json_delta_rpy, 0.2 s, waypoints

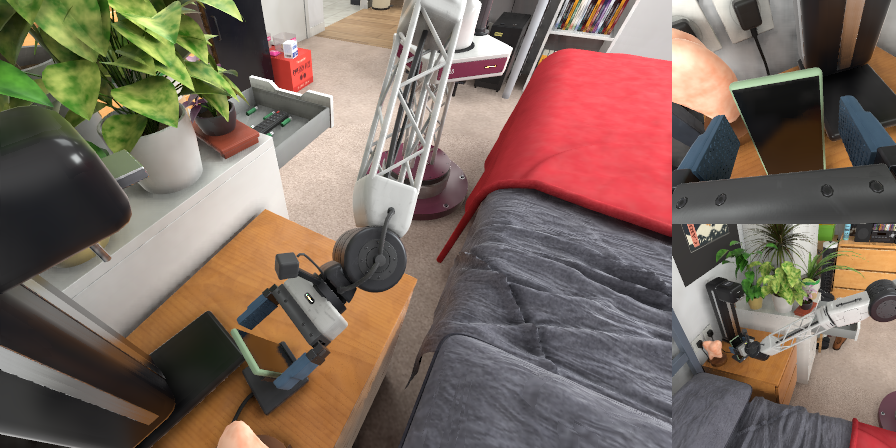R 980 -746 110, 40 -87 -28, -91 -42 0, 94. Camera 1154 -680 527, -66 14 -74, 23 97 -2

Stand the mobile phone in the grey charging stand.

{"arm": {"position": {"x": -1.9, "y": 3.8, "z": 1.0}}}
